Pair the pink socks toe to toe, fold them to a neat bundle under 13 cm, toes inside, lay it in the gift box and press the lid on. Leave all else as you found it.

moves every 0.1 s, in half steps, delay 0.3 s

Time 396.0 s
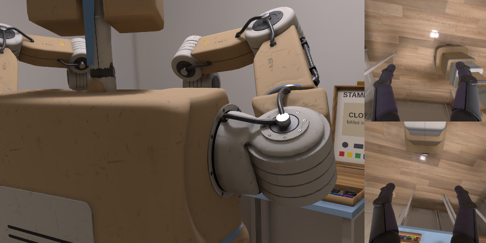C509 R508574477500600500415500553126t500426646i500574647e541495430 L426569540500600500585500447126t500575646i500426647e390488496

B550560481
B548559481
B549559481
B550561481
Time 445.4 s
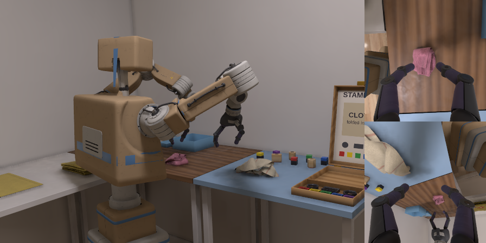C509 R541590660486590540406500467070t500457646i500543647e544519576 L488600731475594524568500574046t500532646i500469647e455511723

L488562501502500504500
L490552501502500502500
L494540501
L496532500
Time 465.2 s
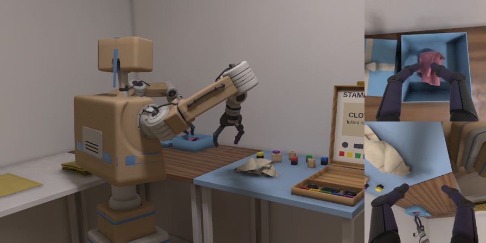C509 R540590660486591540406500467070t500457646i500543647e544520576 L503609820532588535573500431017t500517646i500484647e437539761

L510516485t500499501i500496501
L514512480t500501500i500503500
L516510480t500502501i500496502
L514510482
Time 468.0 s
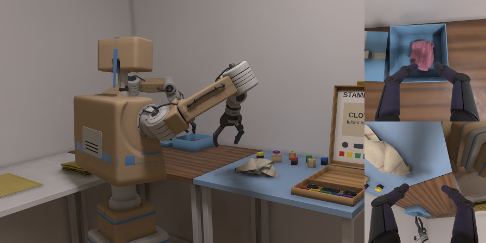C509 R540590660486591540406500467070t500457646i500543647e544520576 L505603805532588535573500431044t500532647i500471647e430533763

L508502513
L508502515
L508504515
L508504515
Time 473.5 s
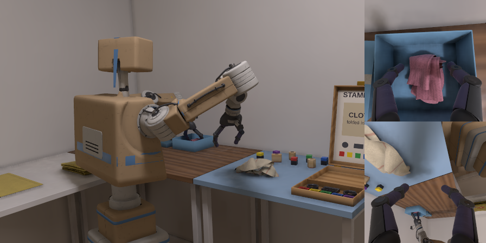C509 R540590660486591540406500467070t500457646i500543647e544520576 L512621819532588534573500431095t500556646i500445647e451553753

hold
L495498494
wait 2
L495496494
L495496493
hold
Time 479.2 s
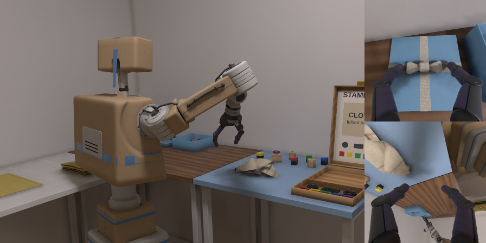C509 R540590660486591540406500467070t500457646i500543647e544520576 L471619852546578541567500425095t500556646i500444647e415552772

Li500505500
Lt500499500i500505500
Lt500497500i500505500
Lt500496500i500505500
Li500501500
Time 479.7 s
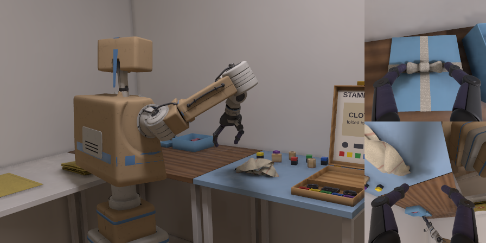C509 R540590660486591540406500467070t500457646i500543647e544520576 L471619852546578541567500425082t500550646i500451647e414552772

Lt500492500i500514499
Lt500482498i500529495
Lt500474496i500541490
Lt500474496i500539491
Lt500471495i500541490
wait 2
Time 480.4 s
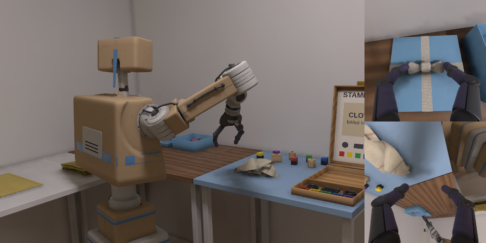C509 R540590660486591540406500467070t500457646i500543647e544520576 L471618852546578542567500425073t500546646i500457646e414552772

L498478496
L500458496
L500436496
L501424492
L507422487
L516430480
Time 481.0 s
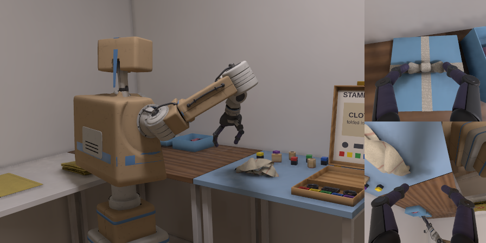C509 R540590660486591540406500467070t500457646i500543647e544520576 L471615852546578541567500425072t500546646i500457646e414550771

L536450462500498500500
L556472441500496500500
L565486432500496500500
L570494430500496500500
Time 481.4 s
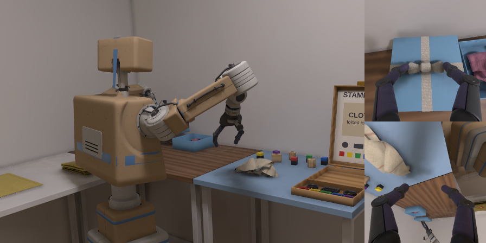C509 R540590660486591540406500467070t500457646i500543647e544520576 L473600851546578542567500425072t500546646i500457646e415542770

L570498430500496500500
L570498430500496500500
L570498428500496500500
L570498430500496500500
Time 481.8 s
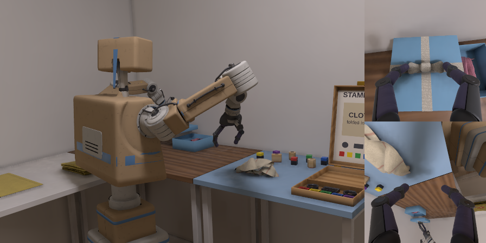C509 R540590660486591540406500467070t500457646i500543647e544520576 L486597838545578543569500428072t500546646i500457646e414538770

L563498436498496500500
L552500448
L532506464500498500500
L518510478
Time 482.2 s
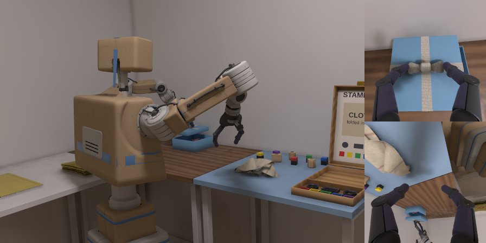C509 R540590660486591540406500467070t500457646i500543647e544520576 L502597823543578545571501430072t500546646i500457646e422536767

L505508491
hold
hold
hold
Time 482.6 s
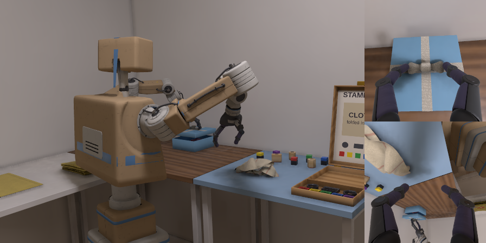C509 R540590660486591540406500467070t500457646i500543647e544520576 L510599815542578545573500431072t500546646i500457646e429536765

hold
hold
L496496498
hold
L498496498
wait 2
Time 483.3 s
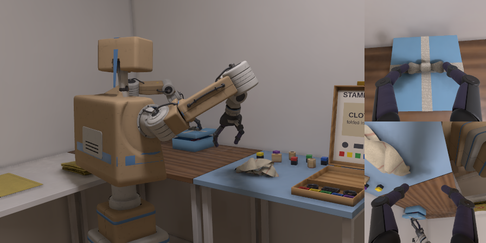C509 R540590660486591540406500467070t500457646i500543647e544520576 L510599815543578545572500431072t500546646i500457646e429537765

hold
L500500498500500502500
L500504498501500506500
L502508496501498508500
L502508496503498508500
L500508496503498508500
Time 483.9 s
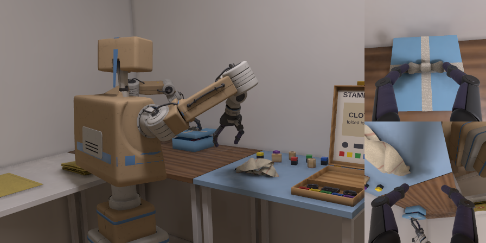C509 R540590660486591540406500467070t500457646i500543647e544520576 L510600815542579545572501431072t500546646i500457646e430537765

L494506499501500506500
L490502497
L488498497
L486496498
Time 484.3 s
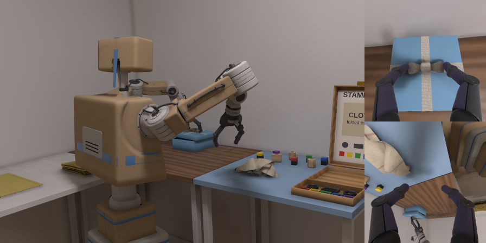C509 R540590660486591540406500467070t500457646i500543647e544520576 L511602815537581547573506432072t500546646i500457646e434537762

L486498498
L488500497
L490504497500500496500
L494506497501500492500
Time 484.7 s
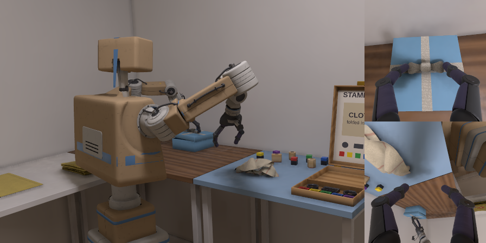C509 R540590660486591540406500467070t500457646i500543647e544520576 L508603815536581546573506432072t500546646i500457646e433537763

L494508499501500492500
L496508496499500492500
L496508498499500494500t500479494i500524491
L498508498500500496500t500507504i500486508
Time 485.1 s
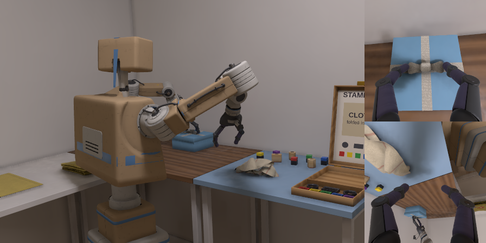C509 R540590660486591540406500467070t500457646i500543647e544520576 L507604815539579547573504432044t500534645i500473645e429538765

L498506498i500488510
Li500488510
L498498500
L498500502i500492507
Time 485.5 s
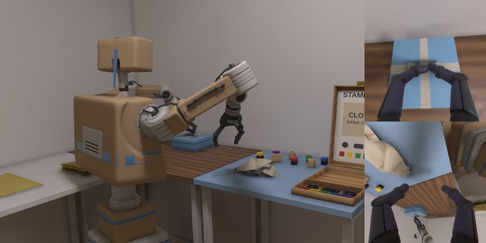C509 R540590660486591540406500467070t500457646i500543647e544520576 L507606815543578546573501432003t500518643i500498637e426540767

Li500494506
L496504500500500500500i500496505
Li500496504
Li500497504
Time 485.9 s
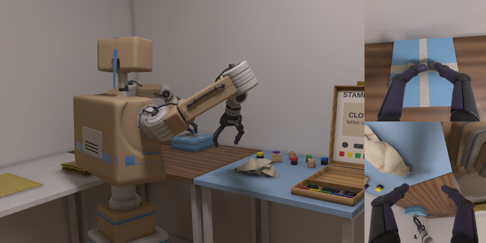C509 R540590660486591540406500467070t500457646i500543647e544520576 L507605815542578546573501432013t500526646i500496642e426540767

Li500498504
L500506500
Lt500493499i500502500
Lt500483495i500514492
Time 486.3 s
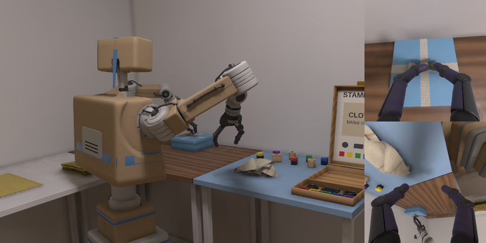C509 R540590660486591540406500467070t500457646i500543647e544520576 L507605815543578546573501432011t500526646i500498643e425540767

Lt500475491i500525483
Lt500480492i500524484
Lt500486495i500518490
Lt500494497i500509496
Lt500502502i500490506
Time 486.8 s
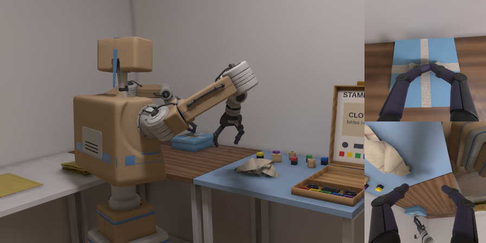C509 R540590660486591540406500467070t500457646i500543647e544520577 L507605815542578546573501432000t500515643i500505640e426540767

Lt500502502i500489506
hold
Lt500498501
Lt500497500
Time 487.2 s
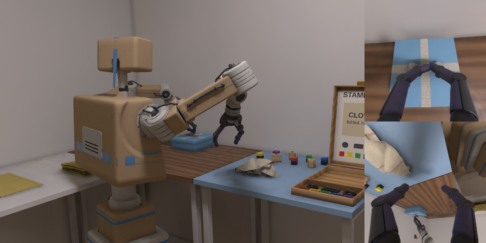C509 R540590660486591540406500467070t500457646i500543647e544520576 L507605815543578546573501432000t500517644i500504641e426540767

Lt500496500i500492505
Lt500495500
L496508500t500495500i500493505
L496512500t500494499i500493504
L496514500t500493499i500491504
L496518500
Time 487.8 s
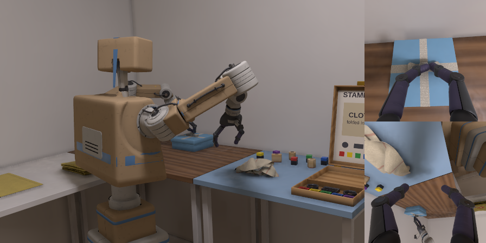C509 R540590660486591540406500467070t500457646i500543647e544520576 L507605815543578546573500432000t500515647i500502642e426540767

L496520502t500493499
L494522503t500497498i500493504
Lt500487493i500506498
L496498500500500502500t500479488i500518491
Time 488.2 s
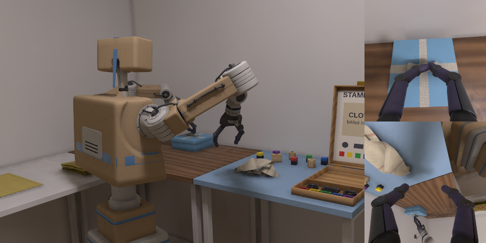C509 R540590660486590540406500467070t500457646i500543647e544520576 L508605814543577547573500432000t500512648i500501642e426540767

Lt500477487i500520489
Lt500481491i500515493
Lt500485493i500510496
L496500498t500490496i500504500
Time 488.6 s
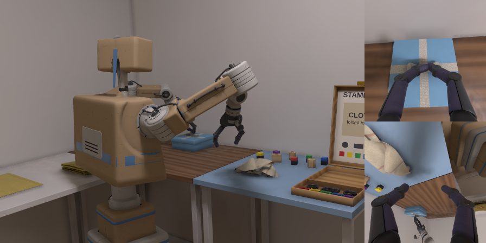C509 R541591660486591540406500467070t500457646i500543647e544520577 L508605815543577547573500432000t500511646i500501642e426540767

Lt500493497i500500501
L494494499500500502500t500496499i500496503
L492478497t500514502i500477507
L491462493t500530502i500455506
L488448487t500543499i500452502
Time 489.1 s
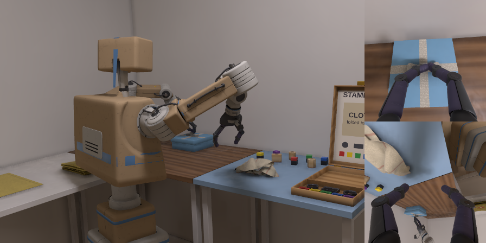C509 R540590660486591540406500467070t500457646i500543647e544520576 L508605815543577547573500432000t500511647i500501642e425540767

L482444480t500530498i500464498
L470446465498500502500t500516497
L458448452
L447446440496500502500
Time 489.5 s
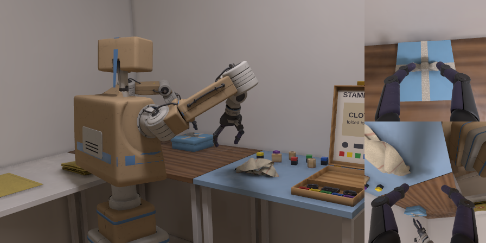C509 R540590660486591540406500467070t500457646i500543647e544520576 L506598814543577547573501432060t500540649i500463650e423536767

L442448434t500501500
L447452438e461466492
L456460447e468460488
L468472463e480464486
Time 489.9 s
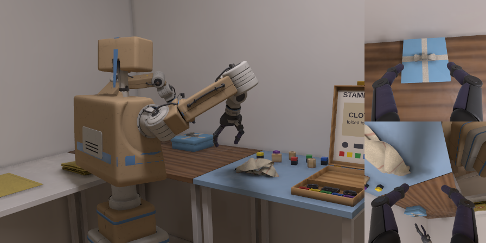C509 R540590660486591540406500467070t500457646i500543647e544520576 L497587804542578546573501431094t500556646i500445647e414530767

L479482478496500502500e491476489
L489490489
hold
hold
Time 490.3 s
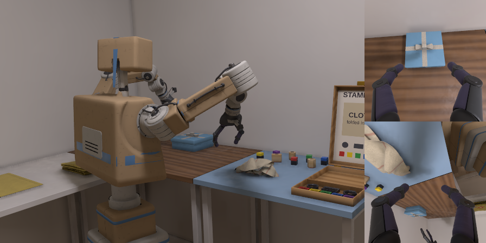C509 R540590660486591540406500467070t500457646i500543647e544519576 L488579794542578546573501431095t500557646i500444647e406523766

L500498496
hold
hold
hold
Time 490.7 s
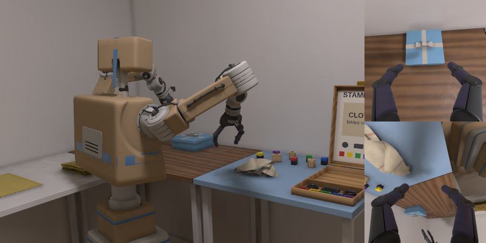C509 R540590660486591540406500467070t500457646i500543647e544520576 L487578793542579544573500431095t500557646i500444647e405521765

hold
hold
hold
hold
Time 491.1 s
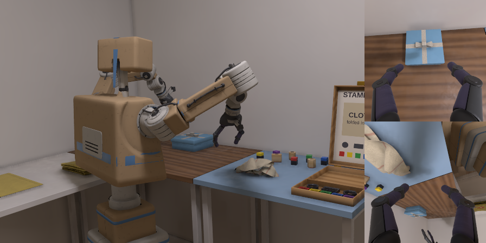C509 R540590660486591540406500467070t500457646i500543647e544520576 L487578793542579544573500431095t500557646i500444647e405521765

hold
hold
hold
hold
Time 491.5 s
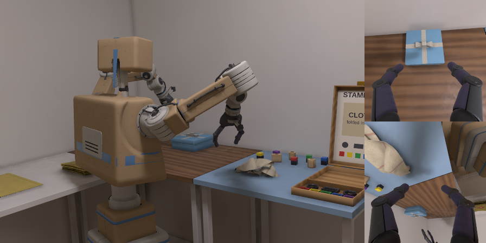C509 R540590660486591540406500467070t500457646i500543647e544520576 L487578793542579544573500431095t500557646i500444647e405521765

done
